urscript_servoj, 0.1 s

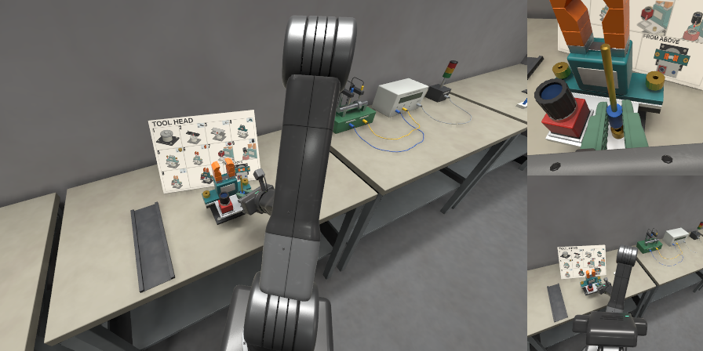R joints 3 41 120 116 50 19, 446 162 137, 56 66 -50, 76 -65 0, 14. Torso joints 539. Base. Camera -87 12 736, 72 10 -68, 14 -99 0
servoj([0.0527, 0.7227, 2.0965, 2.0318, 0.8742, 0.3358])
rq_move(222)
set_torso([0.539])
set_base([0.000, 0.000, 0.0000])

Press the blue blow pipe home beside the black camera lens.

servoj([0.0544, 0.7328, 2.0977, 2.0397, 0.8796, 0.3211])
rq_move(255)
set_base([0.000, 0.000, -0.0002])
